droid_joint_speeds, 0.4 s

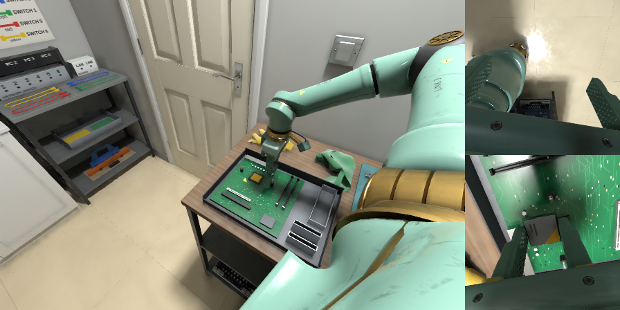R joints -28 105 6 110 -107 69 172, 367 -465 98, 0 0 -100, -24 97 0, 37. L joints 53 127 -63 127 127 -80 -63, 221 519 218, 1 0 -100, 100 0 1, 110. Torso joints 345. Base. Head -43 43. Camera 123 -57 567, 54 -50 -68, -68 -73 0

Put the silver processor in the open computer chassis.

[-1.36, -0.07, 1.66, -0.14, -0.31, 0.47, -0.01, 0.71, 0.01, 0.02, 0.01, 0.00, 0.02, -0.01, -0.01, 0.00, -0.006, 0.000, 0.000, 0.000, 0.00, 0.00]
